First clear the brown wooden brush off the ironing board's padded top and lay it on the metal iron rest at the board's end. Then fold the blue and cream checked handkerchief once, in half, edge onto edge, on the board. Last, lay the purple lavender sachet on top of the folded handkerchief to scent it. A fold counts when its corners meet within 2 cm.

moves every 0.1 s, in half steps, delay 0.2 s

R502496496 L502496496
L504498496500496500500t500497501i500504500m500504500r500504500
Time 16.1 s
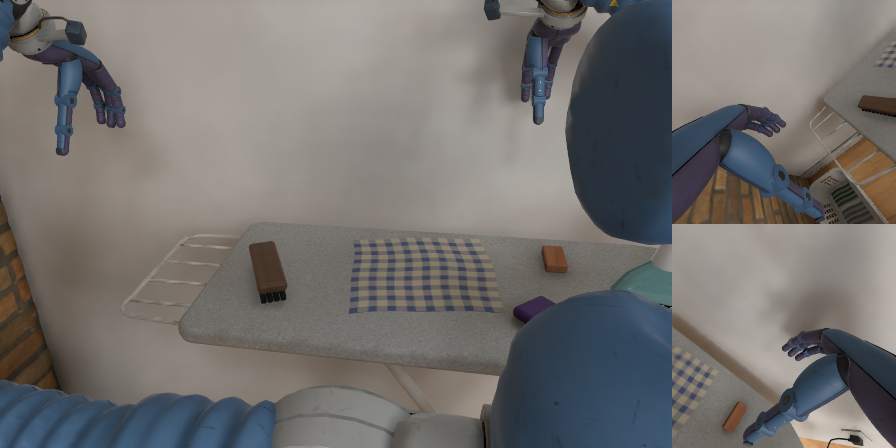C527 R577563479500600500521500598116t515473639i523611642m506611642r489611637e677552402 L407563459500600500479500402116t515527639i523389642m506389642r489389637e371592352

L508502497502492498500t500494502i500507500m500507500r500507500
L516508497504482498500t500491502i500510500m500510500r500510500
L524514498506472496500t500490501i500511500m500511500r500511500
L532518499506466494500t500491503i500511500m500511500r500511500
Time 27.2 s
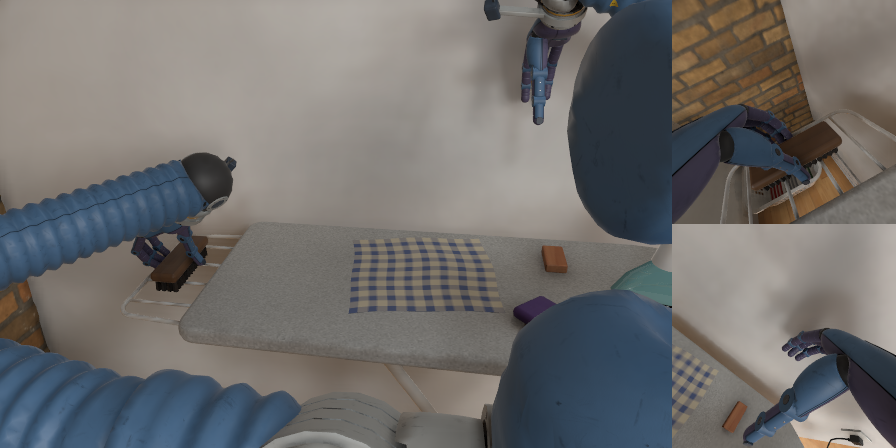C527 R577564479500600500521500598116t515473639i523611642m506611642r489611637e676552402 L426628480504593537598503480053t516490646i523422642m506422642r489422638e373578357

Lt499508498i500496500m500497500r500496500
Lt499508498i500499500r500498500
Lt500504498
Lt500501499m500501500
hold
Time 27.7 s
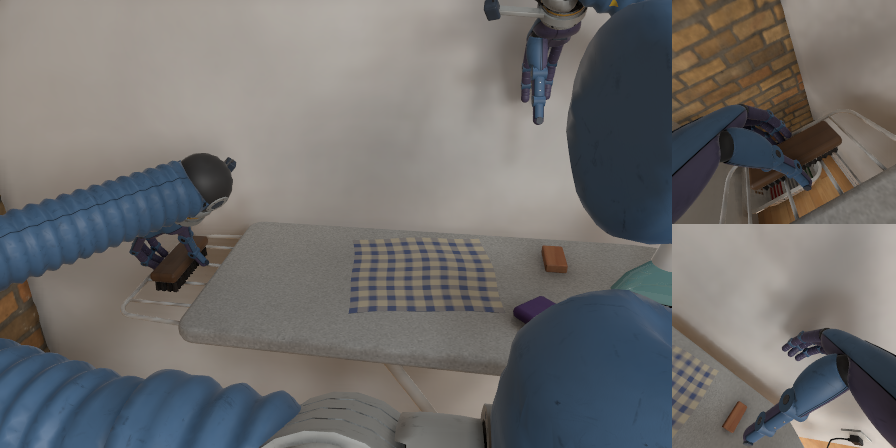C527 R577563479500600500521500598116t515473639i523611642m506611642r489611637e677552402 L426628480504593537598503480065t514498644i523418642m506418642r489418638e373578357

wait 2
R498500498
R484518495502496500500e492502505
R461550489502488498500e488494505
R439588481502482498500e488490503
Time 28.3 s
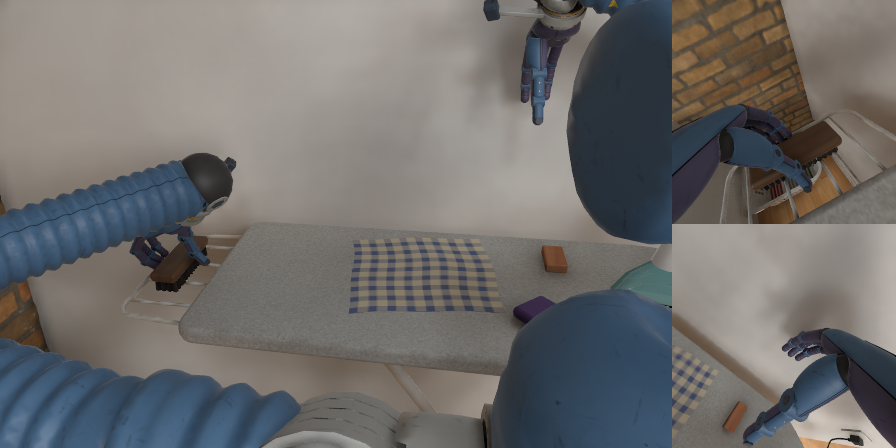C527 R576564479500600500521500598116t515473639i523611642m506611642r489612637e676552402 L426628480504593537598503480065t515499643i523419642m506419642r489418638e373578357

R428620470502478498500e486492505
R429638460498476500500e486492505
R440636451496476502500e488490503 L502492498
R456624448494480504500e494494502
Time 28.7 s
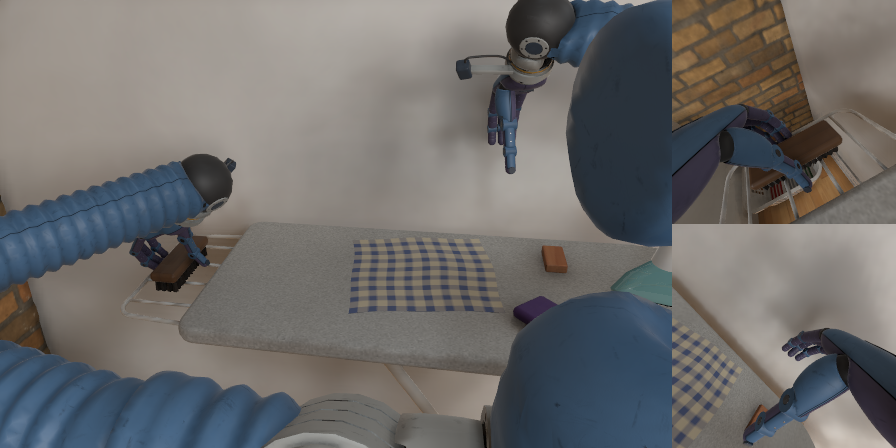C527 R561589474502600501505499600116t515473639i523611642m506611642r489612637e674549402 L426628480505593537598503480065t515499643i523419642m506419642r489418638e373578357

R473592458494486504500e494500504
R488548475496492504500e492498503
R497516488
hold
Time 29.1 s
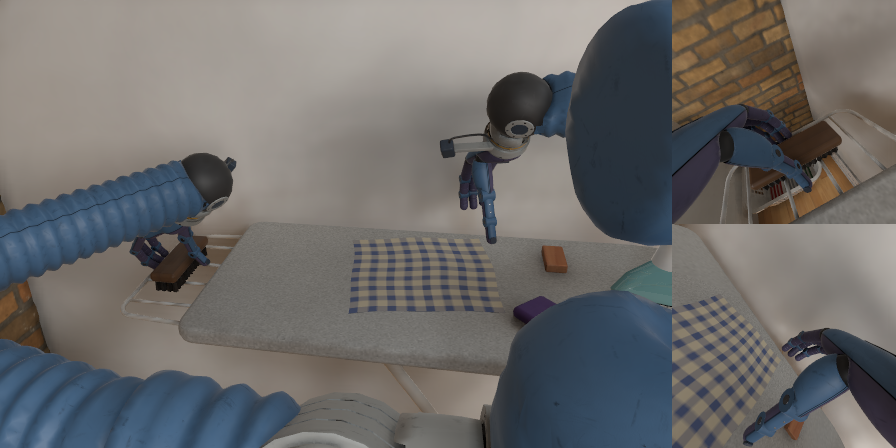C527 R555609466501600497494503600116t515473639i523611642m506611642r489612637e674547402 L426628480504593537598503480065t515499643i523419642m506419642r489418638e373578357

hold
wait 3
R502494498
R502492496
hold
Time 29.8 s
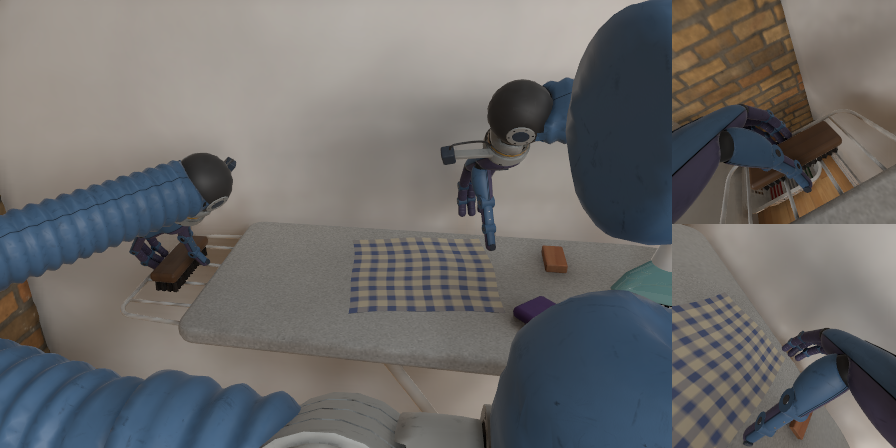C527 R555609465500600497494503600116t515473639i523611642m506611642r489612637e674548402 L426628480504593537598503480065t515499643i523419642m506419642r489418638e373578357

hold
hold
Rt500502501i500498500m500498500r500498500 L502486498t500498501i500502500m500503500r500502499
Rt500505502i500495500m500494500r500494500 L502472498t500494501i500506500m500506500r500506499
R502498496t500508502i500491500m500491500r500491500 L502452498t500491501i500509500r500509500
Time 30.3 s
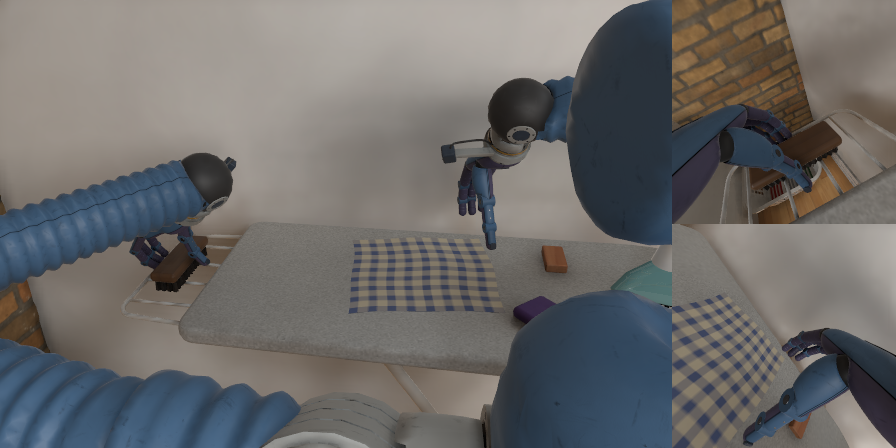C527 R555609465500600497494503600116t515473639i523611642m506611642r489612637e674547402 L426628480504593537598503480065t515499643i523419642m506419642r489418638e373578357

Rt500510502i500490500m500490500r500490500 L502438498t500491501i500505500m500506500r500505500
Rt500510501i500489500m500490500r500490500 L506434498500504502500t500496500i500505500m500499500r500505500
R502500498t500508503i500489500m500489500r500489500 L514440497500510502500t501500500i500501500m500501500r500504500
Rt500511500i500489500m500489500r500489500 L531460492498518504500t500492501i499507499m500503499
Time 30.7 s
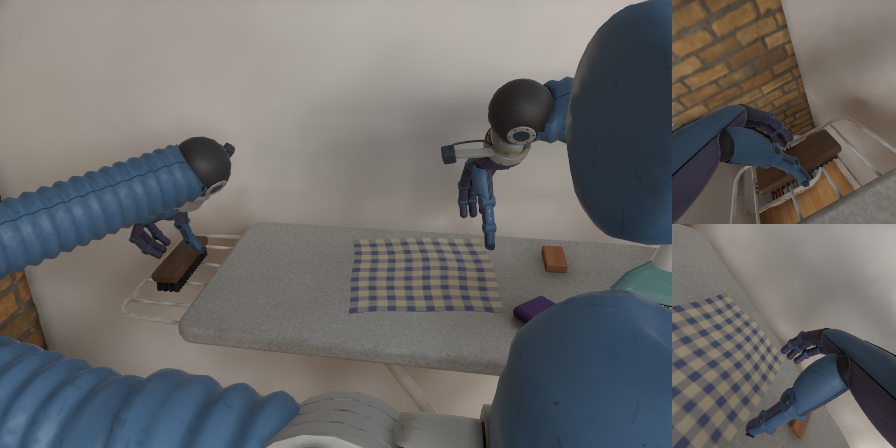C527 R555609465500600497494503600102t515483641i523600642m506601642r490601637e674547402 L426618480505593537598503480048t515489644i523426642m506426642r489426637e373575358

R500502498i500489500m500489500r500489500 L547476492496528506500t500499500i500502500m500502500r500501500e504486506
Rt500508499i500489500m500489500r500489500 L559486491493534508500t500499500m500504500e505490512
R502502498t499505500i500489500m500489500r500489500 L563492489493538508500e505488510
R502500498i500489500m500489500r500489500 L563494487493538508500
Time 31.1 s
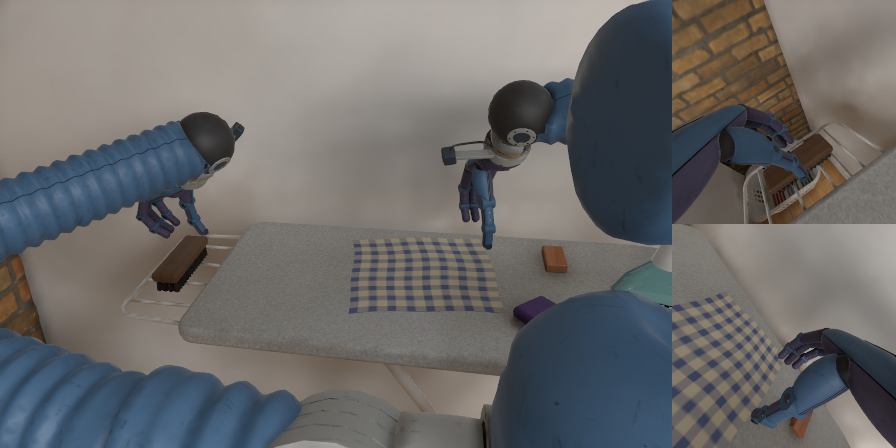C527 R555610465500600497494503600076t515495642i523586642m506587642r490587637e674548402 L434611480507594534593506465041t515486645i523431642m506428642r489429637e374573359

R502504496t500507499i500489500m500489500r500489500 L563492487493538508500
R502502496t500506500i500495500m500495500r500495500 L563492489493538508500
R502502498t500507501i500496500m500496500r500496500 L565494489494538506500
R502502498t500509501m500498500 L565494489494538506500
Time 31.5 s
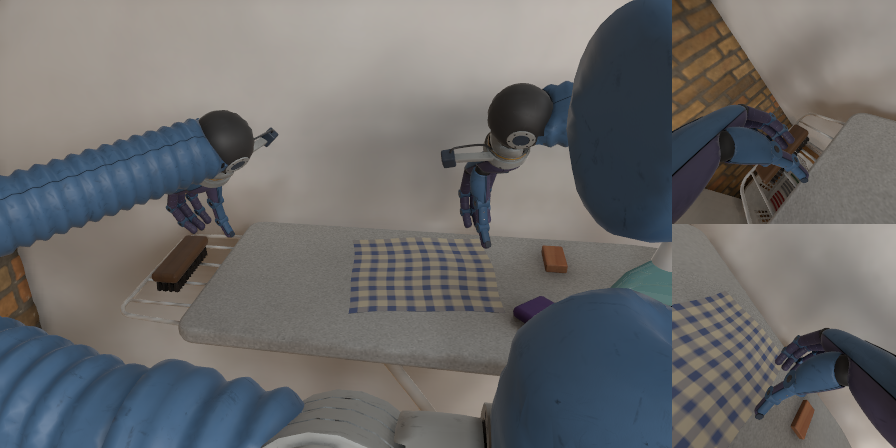C527 R555611465500600497494503600057t515500643i523572642m506573642r490573637e674548402 L447611477509596526580508441042t515487644i523430642m506430642r489429637e375568361

Rt500502500i500499500m500499500 L563492489494538506500
R500500498t500510502i500494499m500496499 L565492487493538508500
R500502498t500501500i500499500m500499500 L565492487493538508500
R502502498t500504500i500501500 L565494489493538508500
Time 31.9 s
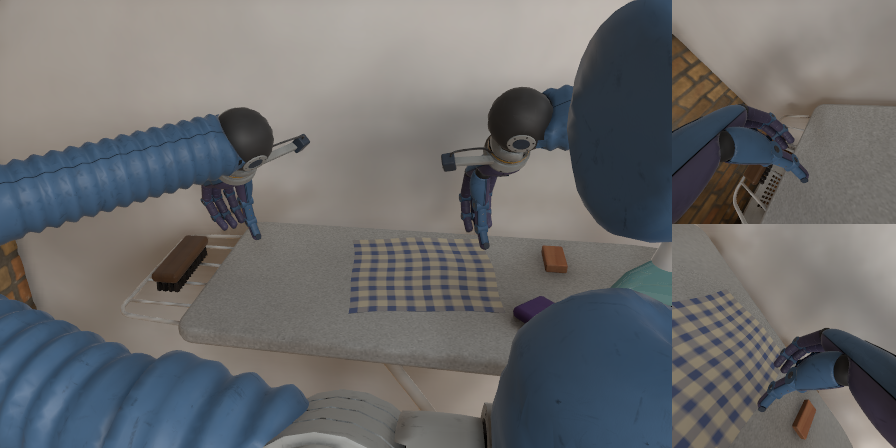C527 R555612465500600497494503600048t515507644i523570642m506571642r490571637e674549402 L460610475511598518561508421042t515487644i523430642m506430642r489429637e377561364

R502502496t500507501i500498500m500499500 L565494489494538506500
R502500496t501520501i499491497m500495498 L565492489494538506500e520470524
R500502498t500501500i500501500m500501500 L565492489494538506500e522470526
R500502498 L565492489493538508500e524466528
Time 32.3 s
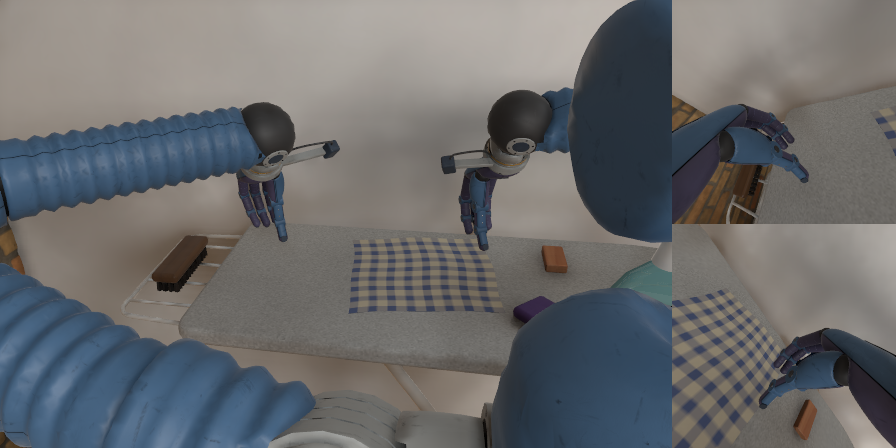C527 R555613465500600497494503600038t515515645i523567642m506568642r490571637e674549402 L474610473509599511536507407042t515487644i523430642m506430642r489429637e381553368

R502500498 L565492489493538508500
R502500496 L565494487492538505500
R502500496 L565494487494538506500
R500500498t500499500 L565494489494536506500
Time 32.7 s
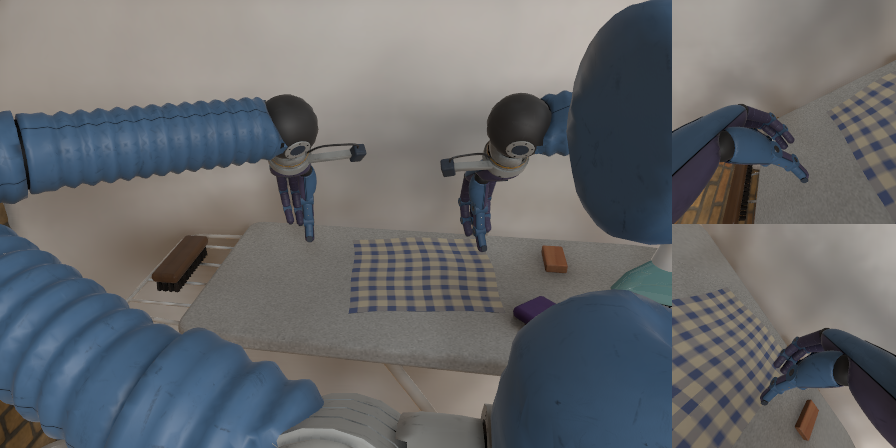C527 R555614465500600497494503600040t515514644i523569642m506570642r490571637e674550403 L487610471505600503509503400042t515487644i523430642m506430642r489429637e387545374

L565500489494534506500
L567510487496526504500e539472541
R502498496 L563520487498516502500e539478543
L549520490498508502500e533486539
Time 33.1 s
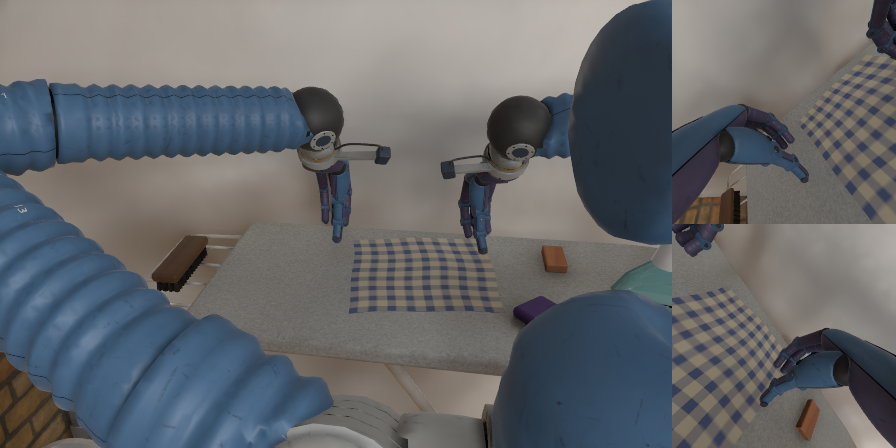C527 R555615465500600497494503600041t515513644i523570642m506570642r490571637e674550403 L499610470501600498486498401042t515487644i523430642m506430642r489429637e392538379

L531516492e524492528
L517508493e511500515
Le504502506
R500496498
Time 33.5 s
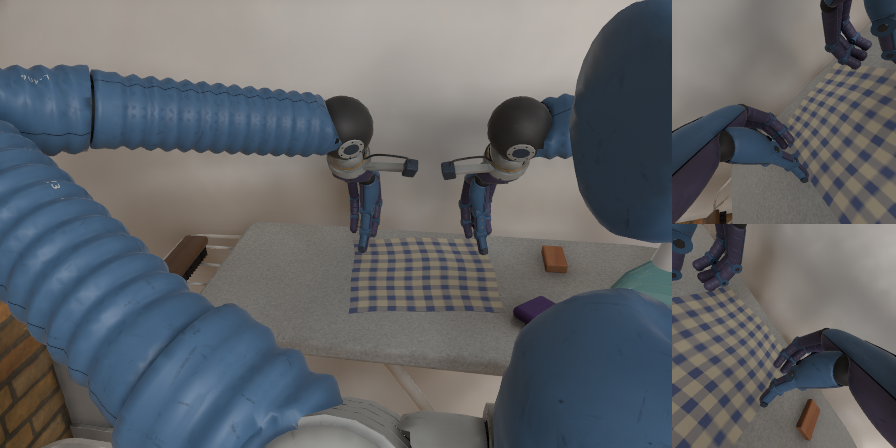C527 R555615465500600497494503600042t515513644i523570642m506570642r490571637e674550403 L509614468499600496478496402042t515487644i523430642m506430642r489429637e399534386

hold
hold
R502510496 L500510498
R500524496 L500524498
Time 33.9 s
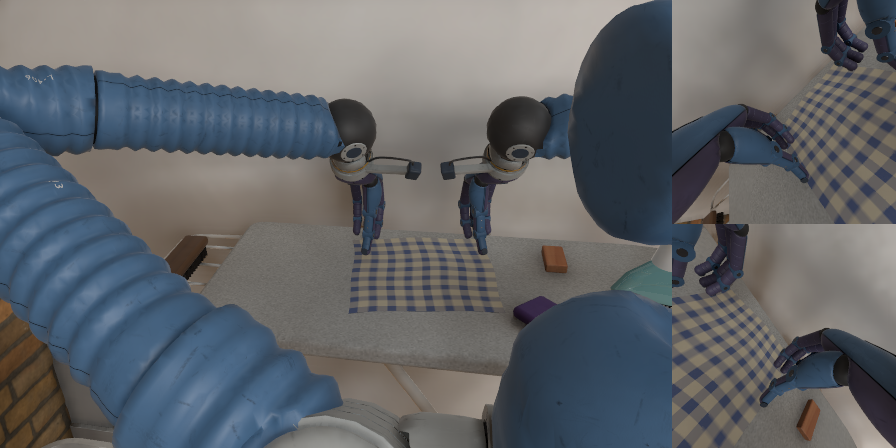C527 R555615465500600497494503600042t515513644i523570642m506570642r490571637e674550403 L509615468499600496478496402042t515487644i523430642m506430642r489429637e399534386

R500538498 L500538498
R498542498 L500542498
R500536496 L500536498
R500522496 L500520496
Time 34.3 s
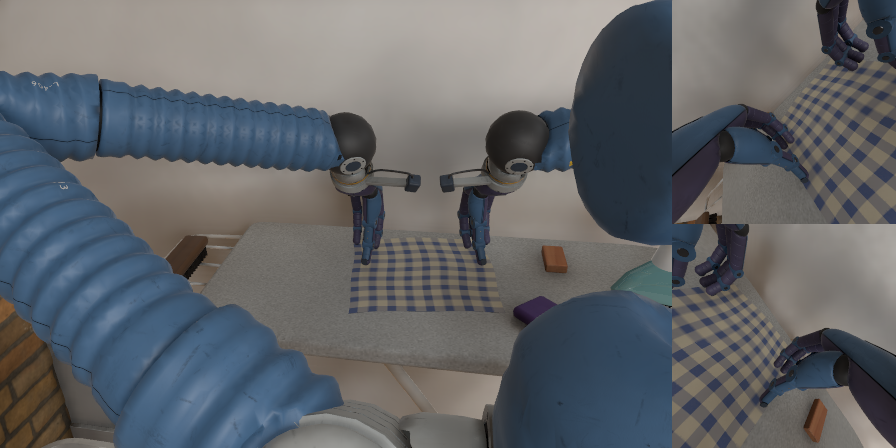C527 R555622465500600497494503600042t515513644i523570642m506570642r490571637e674554404 L509622468499600496479496402042t515487644i523430642m506430642r489429637e400536388

R502508496 L500506496
hold
hold
hold
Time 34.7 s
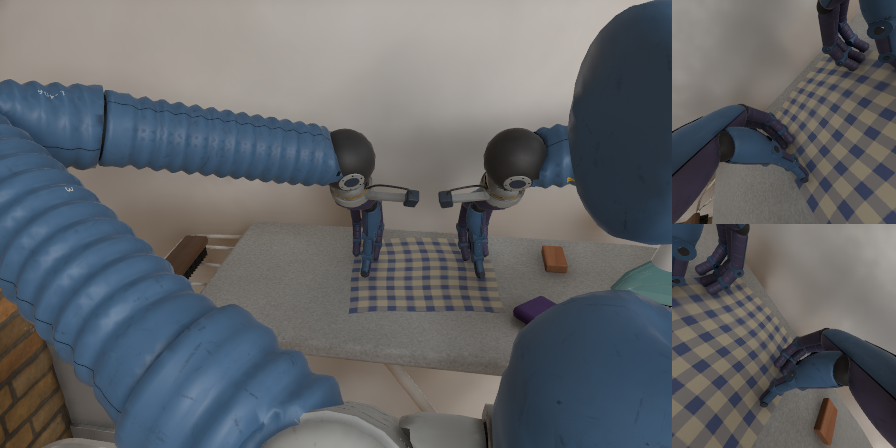C527 R555626465500600497494503600042t515513644i523570642m506570642r490571637e674556405 L509625468499600496478496402042t515487644i523430642m506430642r489429637e400537389

R500498498 L502500498
R500502498 L502502498
R502504498 L502504496
R502504498 L502504496
R502502498 L500504498
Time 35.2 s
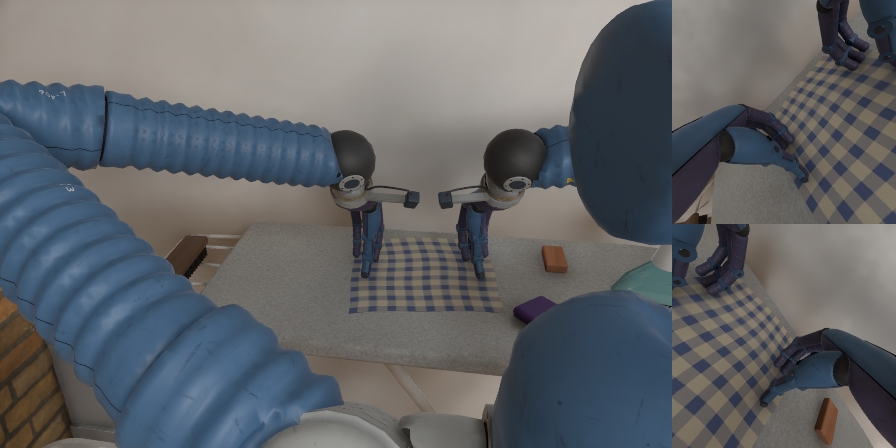C527 R554626465500600497494503600042t515513644i523570642m506570642r490571637e674556405 L509626468499600496478496402042t515487644i523430642m506430642r489429637e400537389

R500502496 L500504498
R500504496 L500506498
Lt499500500
hold
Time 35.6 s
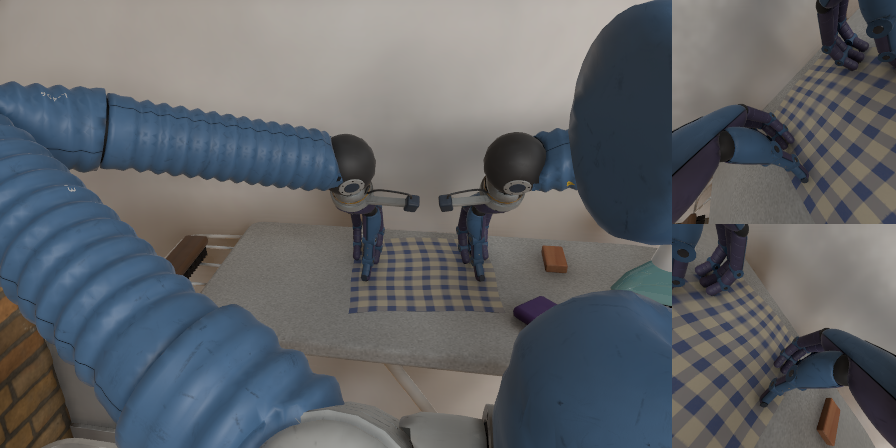C527 R555627465500600497494503600041t514513644i523570642m506570642r490571637e674557405 L509627468500600497478497402042t515488644i523430642m506430642r489429637e400538389

R502504498t501499500
R502504498500500500500
Lt499499500m499498501
Li500498501
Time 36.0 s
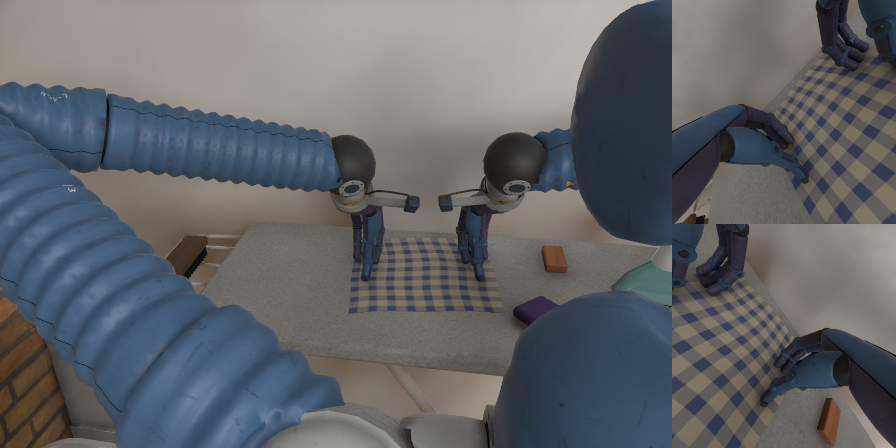C527 R555627465500600496494504600041t514513644i523569642m506570642r490571637e674557405 L509627468500600497478497402042t515488644i523431642m506431642r489429637e400538389

hold
Rt501499500i500501501
Lt499498500i500498501
L500504496500500500500m500498501
Ri500502501
Li500498501
Rt502500500 L500504498m501498501
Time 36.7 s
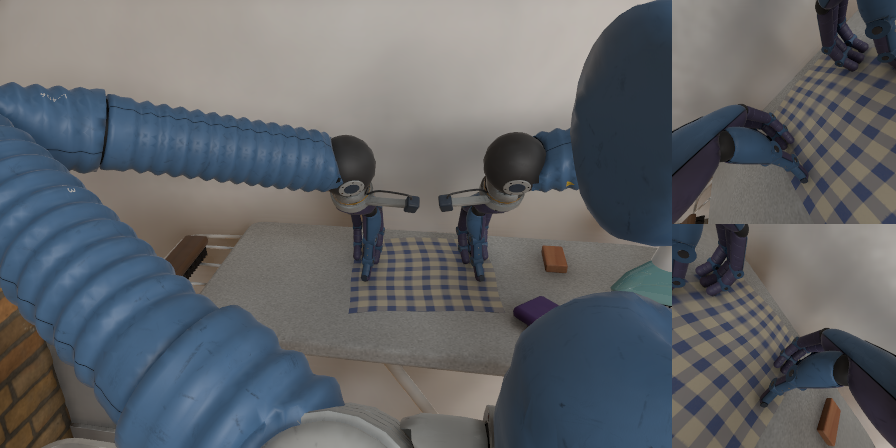C527 R555627465500600497494503600042t514513644i523569642m506570642r490571637e674557405 L509627468500600497478497402042t515487644i523430642m505430642r489429637e399538389

hold
hold
Lt501493500i500507500m500507500
Ri501503500
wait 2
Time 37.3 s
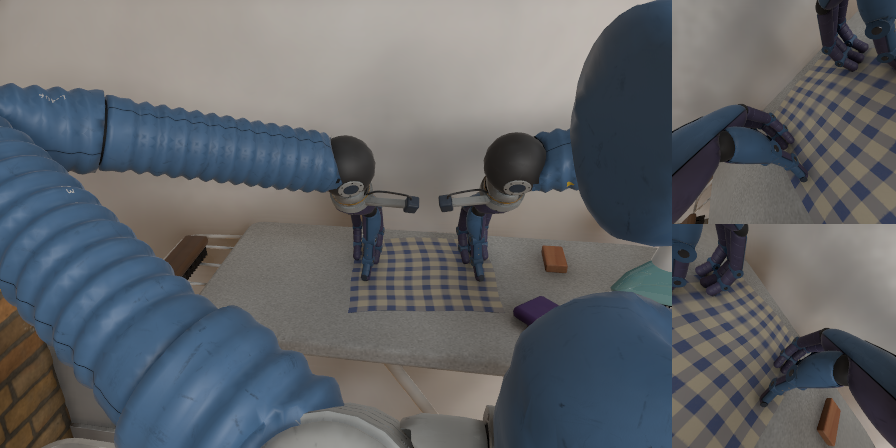C527 R555627465500600497494503600041t515513644i523569642m506570642r490571637e674557405 L509627468500600497478497402034t515483644i523433642m506434642r489429637e399538389

Ri500502501
Rt501499500
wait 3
Lt502486499i501508501m500509501
hold
Li501509501m500510500
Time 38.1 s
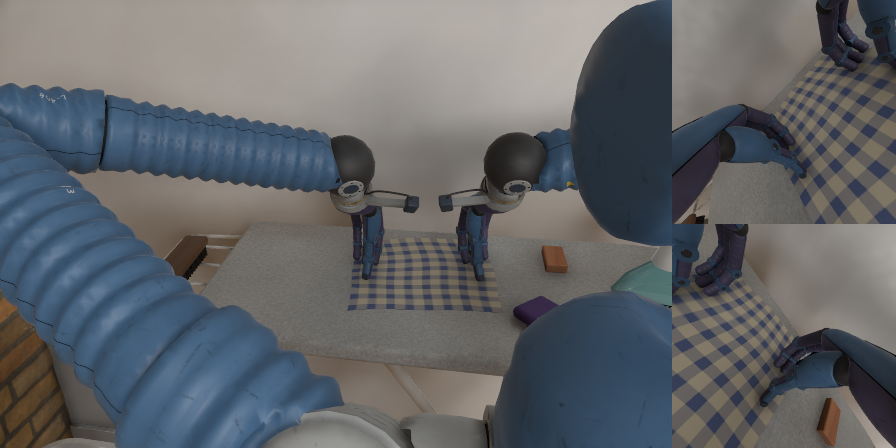C527 R555627465500600497494503600042t515513644i523570642m506570642r490571637e674557405 L509627468500600497478497402030t515481644i523435642m506437642r489429637e400538389

Rt501499500i500502501 Lt500497500i499511499m500506499
hold
hold
hold
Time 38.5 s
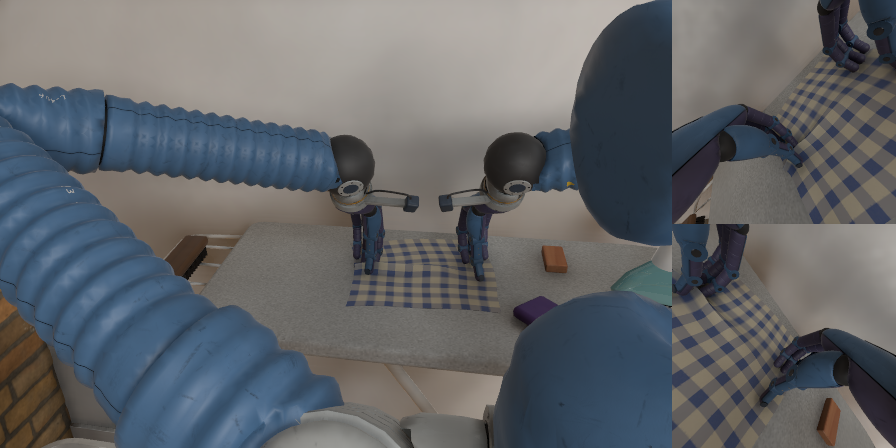C527 R555627465500600497494503600042t515513644i523570642m506570642r490571637e674557405 L509627468500600498478498402006t517467644i524444643m506449642r489429637e399538389

hold
Ri499503501
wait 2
Rt504518500i502492501m501491502
Rt504520500
Ri502492502m500491502
Ri500490500m499489499
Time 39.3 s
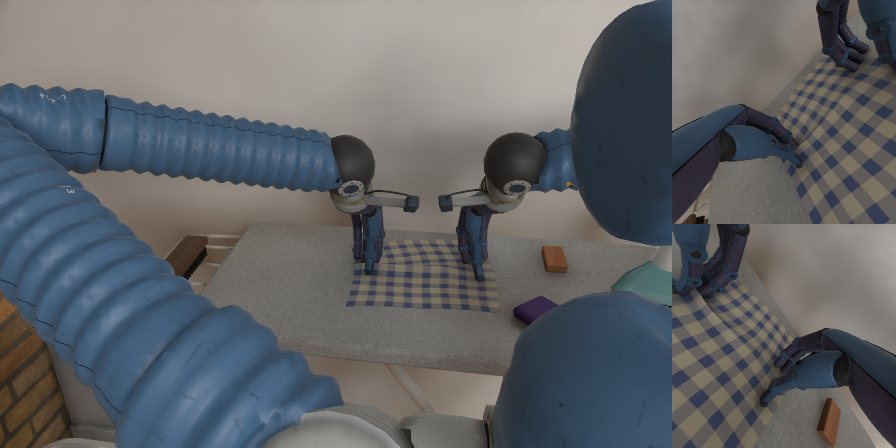C527 R555627465500600497494503600032t517519645i524567643m507567643r490571637e674557405 L509627468500600497478497402005t517468644i524446643m506449642r489429637e400538389

Ri499490500m499489499
Ri498489498m500490498
hold
hold
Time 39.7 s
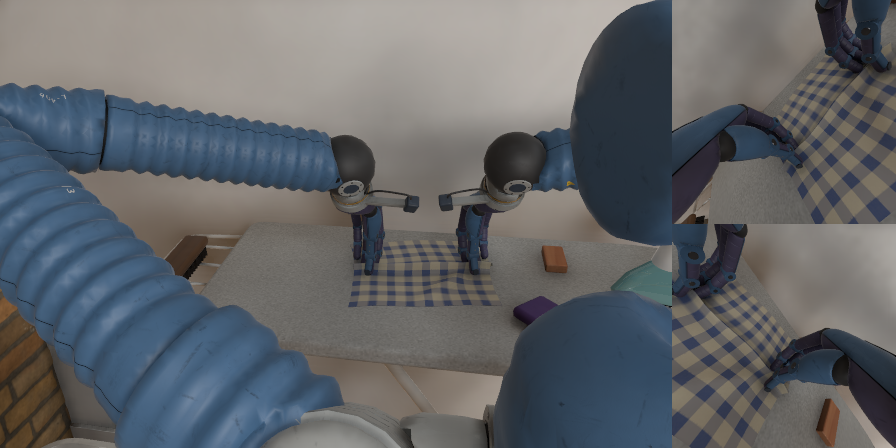C527 R555627465500600498494502600008t519532644i525558644m506554643r490571637e674557405 L509627468500600497478497402005t517468644i524446643m506449642r489429637e400538389

hold
hold
Rt496499500r500499500 Lt498501500m500501500
Rt496503499i500496500m500496500r500496500 Lt498497499m500504500r500504500
Rt497504499i500495500m500495500r500495500 Lt498496499m500505500r500505500
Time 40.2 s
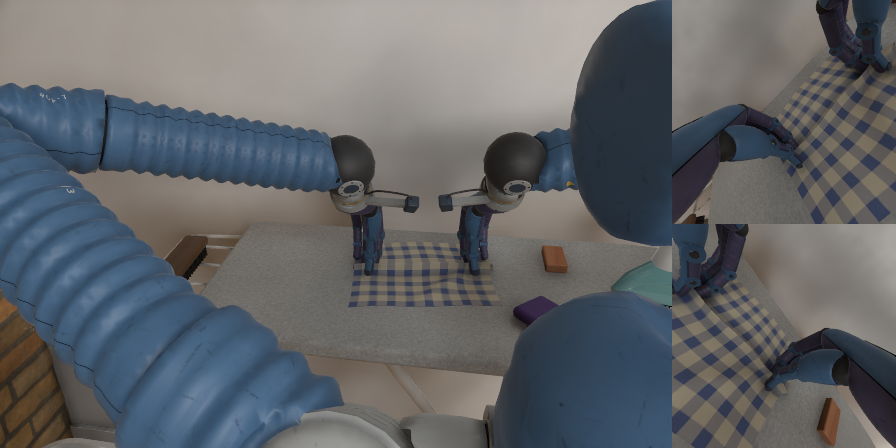C527 R555627465500600497494503600003t518533644i523552642m506550642r490571637e674557405 L509627468500600497478497402005t517468644i524447643m506449642r489429637e400538389

Ri500495500m500495500r500495500 Lm500506499
Rt498500500i500499499m499494499r500495500 Lt499500500m500506499r500505500
Rm499493499r500495500 Lm500506499r500505500
Rt498505499i499496498m499497498r500493500 Lt499496500i499504499m500502499r500506500
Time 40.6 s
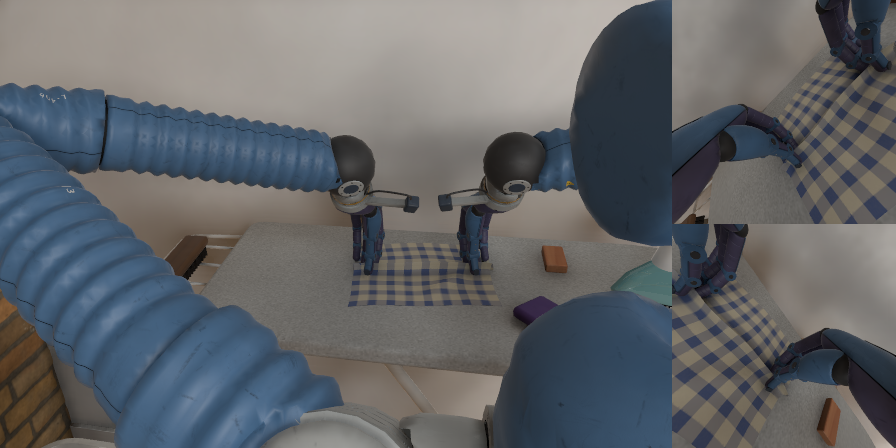C527 R554627465500600497494503600001t517533644i524550643m506548643r490565637e674557405 L509627468500600497478497402002t516467644i524447643m506453643r489434637e400538389

Rt499510499i498493497m500497497r500492500 Lt500490500i498506498m500503498r500508500
Rt499516499i498490497m500496497r500490500 Lt500484498i498508496m499504497r500510500
Rr500489500 Lr500511500
Rr500489500 Lr500511500
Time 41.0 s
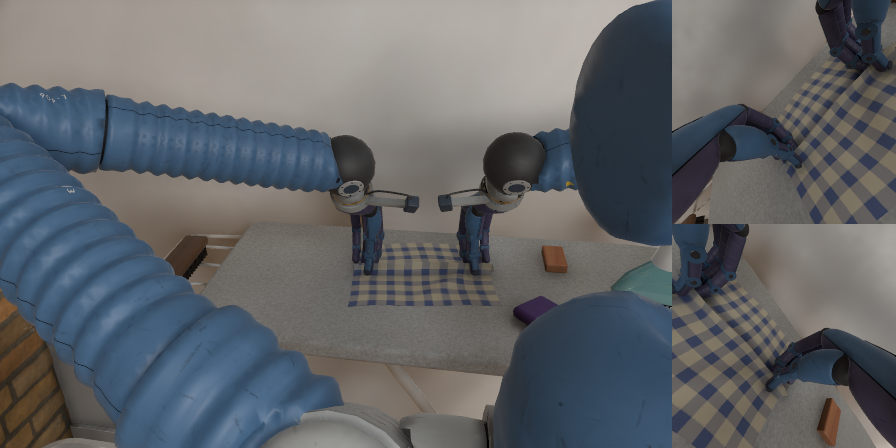C527 R554627465500600497494503600001t517533644i523550643m506548643r490555638e674557405 L509627468500600497478497402001t516466644i523449642m506452643r489444637e400538389

R502496494i498491496r500490500 L500496496i499507497r500509500
R501484490 L501484492
R499462484 L499460484
R498436476 L500436476t500486499
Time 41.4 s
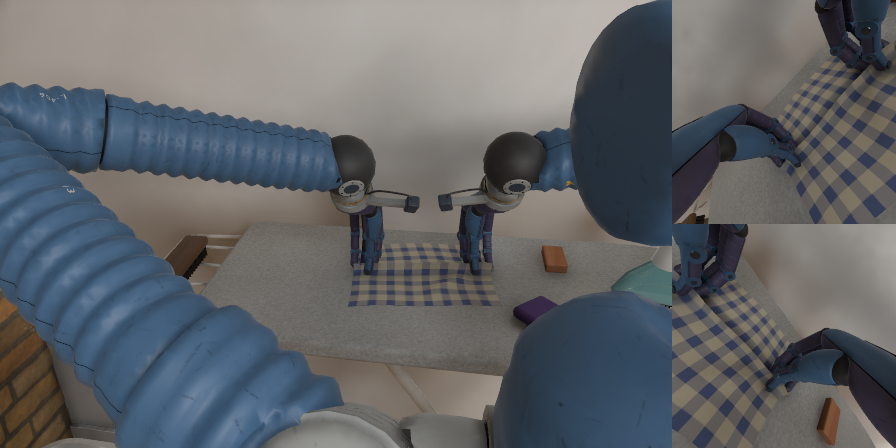C527 R554626464500600496494504600000t516533644i523549643m506548643r490543638e674557405 L509627467500600497478497402000t516466644i523449642m505451643r489456638e399538389

R498422470 L500422470
R499420466 L502420468
R499424466 L500422468
R501428466 L499428468e486494475
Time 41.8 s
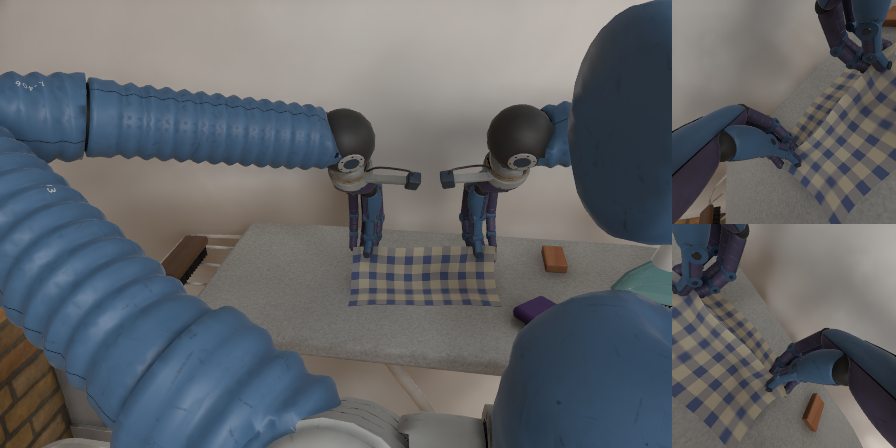C527 R554612459500600497494503600000t516533644i523549643m506548643r490542638e675549402 L509612462500600497478497402000t515465644i523449642m505451643r489456637e397534382

R500442472 L498442472
R500458480 L500458478
R501476488 L501476488
L502490494
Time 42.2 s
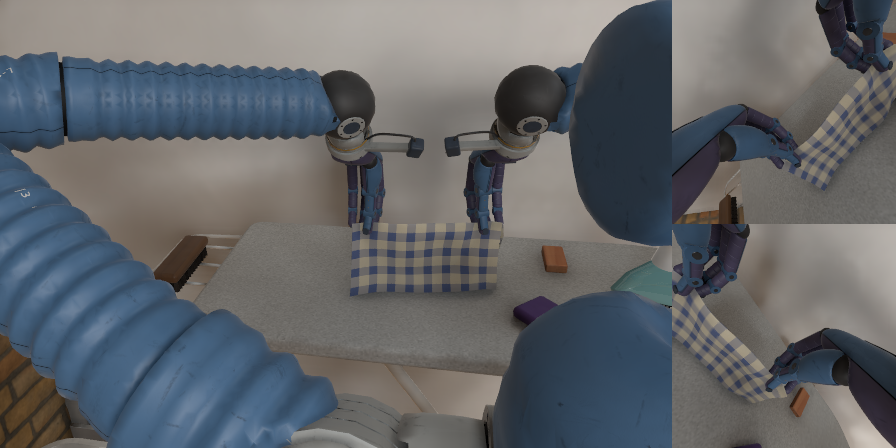C527 R553601453500600497494503600000t516533644i523549643m506548643r490542638e676543399 L509601456500600497478497402000t515465644i523449642m505451643r489456637e395532377

hold
hold
hold
hold
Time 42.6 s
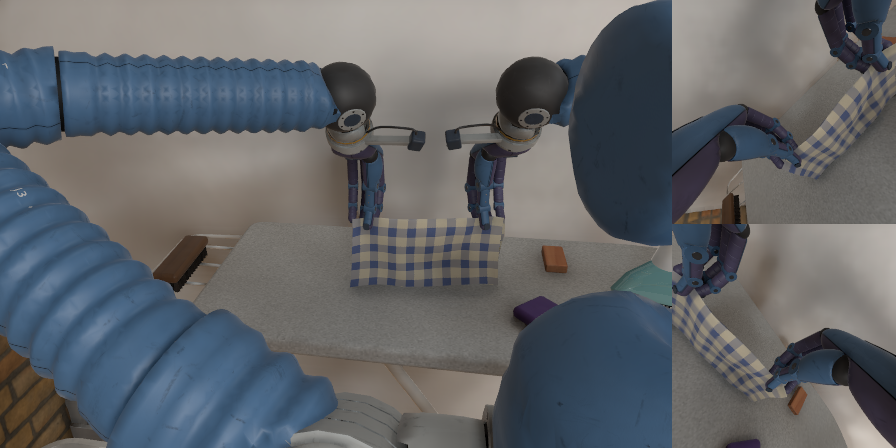C527 R554600453500600497494503600000t516533644i523549643m506548643r490542638e676542399 L509600456500600497478497402000t515465644i523449642m505451643r489456637e395532377

hold
hold
hold
R500498498
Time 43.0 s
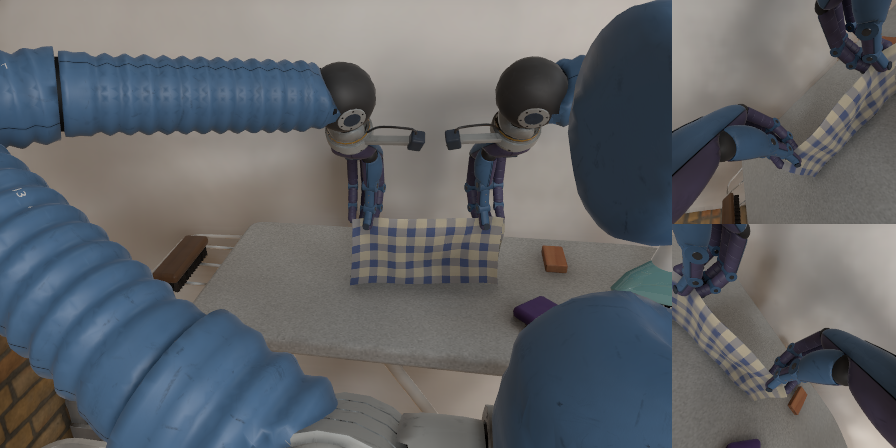C527 R554600453500600497494503600000t516533644i523549643m506548643r490542638e676542399 L509600456500600497478497402000t515465644i523449642m505451643r489456637e395532377

R502502504 L502502504
R503508512 L503508514
R504516528 L504516530
R505522544e487520515 L505520544
